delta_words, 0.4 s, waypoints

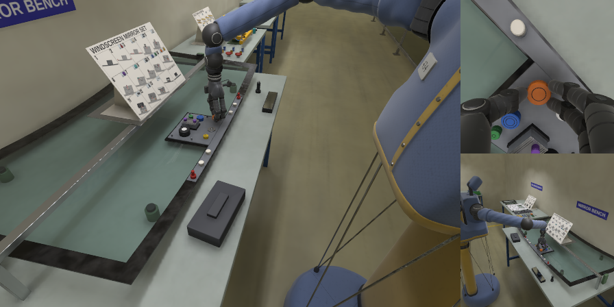R -68 624 1067, 0 100 0, 44 0 -90, 30, tips 0 -26 176, 15 26 178, -15 26 178. Base. Camera 701, 0 63 78, 100 0 0

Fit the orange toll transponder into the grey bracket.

R left 1 down 3 tipaway 0 close 15t500509497i500493498m500493498 B500500500
